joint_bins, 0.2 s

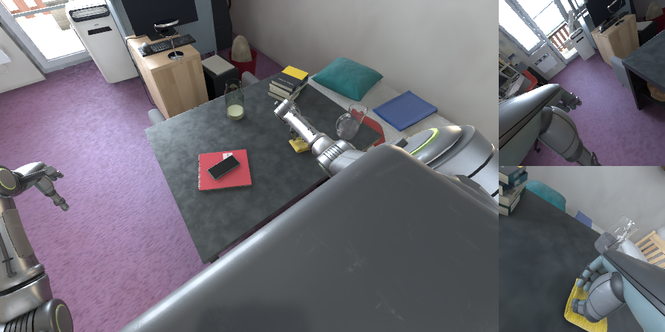R joints 21 32 59 -6 -88 98, 564 -668 789, 0 0 -100, -25 -97 0, 24, tips 18 35 148, 25 76 149, 5 77 149, -15 77 145, -32 79 130. L joints 30 12 94 8 -87 9, 728 265 983, 0 0 -100, -100 0 0, 114, tips 18 13 147, 25 -124 148, 5 -124 149, -15 -125 145, -33 -123 122. Torso joints 875. Camera 114 -43 1593, 46 -33 -83, -58 -81 0

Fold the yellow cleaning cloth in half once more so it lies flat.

128 128 129 128 127 128 57 127 127 128 128 129 128 128 129 128 128 129 128 128 129 128 128 128 128 128 128 128 255 128 128 128 128 128 128 128 128 128 128 128 128 128 128 128 128
